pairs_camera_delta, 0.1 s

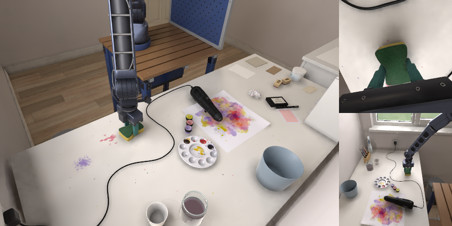R -167 69 900, -6 72 69, 72 50 -47, 48. Camera 1454, 6 -72 -69

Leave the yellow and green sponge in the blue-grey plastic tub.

position x=+8 y=+10 z=-7 rotation rx=+0.0 ry=+0.1 rz=+0.0 grip=-1
